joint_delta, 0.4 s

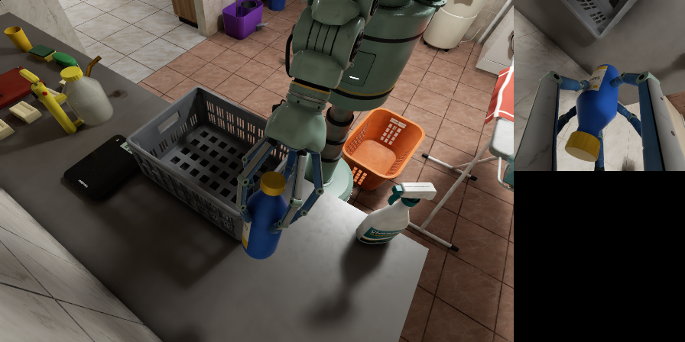R joints 15 20 -16 13 20 11 -77, 773 92 305, 55 9 -83, 9 98 17, 61, tips 0 -40 191, 40 -13 190, 20 28 191, -21 29 190, -38 -12 190. Torso joints 346. Camera 958 184 735, -48 -31 -82, -57 82 3

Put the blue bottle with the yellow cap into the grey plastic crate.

R510490514516563496405485t500533490i467510491m477462482r523469487l531506491
